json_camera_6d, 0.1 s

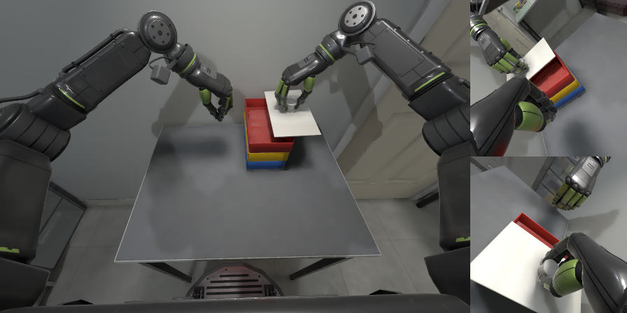R 167 -154 530, 1 63 77, -100 3 -1, 17, tips 15 31 124, 21 63 126, 4 63 126, -12 55 122, -28 57 109. L -47 -115 497, 0 58 81, -100 2 -2, 0, tips 14 -45 123, 21 -51 126, 4 -50 125, -12 -51 122, -28 -53 109. Base. Camera 493, 0 -63 -77
{"right": {"position": [0.167, -0.154, 0.530], "rotation": [0.028, 0.772, -0.635, -1.000, 0.027, -0.011], "gripper": 0.017, "thumb": [0.015, 0.031, 0.124], "index": [0.021, 0.063, 0.126], "middle": [0.004, 0.063, 0.126], "ring": [-0.012, 0.055, 0.122], "little": [-0.028, 0.057, 0.109]}, "left": {"position": [-0.047, -0.115, 0.497], "rotation": [0.029, 0.812, -0.582, -1.000, 0.022, -0.019], "gripper": 0.000, "thumb": [0.014, -0.045, 0.123], "index": [0.021, -0.051, 0.126], "middle": [0.004, -0.050, 0.125], "ring": [-0.012, -0.051, 0.122], "little": [-0.028, -0.053, 0.109]}, "base": [0.000, 0.000, 0.000]}

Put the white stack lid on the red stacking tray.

{"right": {"position": [0.143, -0.153, 0.529], "rotation": [0.027, 0.773, -0.633, -1.000, 0.025, -0.013], "gripper": 0.002, "thumb": [0.017, 0.057, 0.114], "index": [0.020, 0.044, 0.119], "middle": [0.004, 0.052, 0.121], "ring": [-0.012, 0.056, 0.122], "little": [-0.028, 0.057, 0.109]}, "left": {"position": [-0.047, -0.115, 0.496], "rotation": [0.030, 0.813, -0.582, -1.000, 0.023, -0.019], "gripper": 0.001, "thumb": [0.017, -0.058, 0.117], "index": [0.020, -0.041, 0.122], "middle": [0.004, -0.047, 0.123], "ring": [-0.012, -0.051, 0.122], "little": [-0.028, -0.053, 0.109]}, "base": [0.000, 0.000, 0.000]}
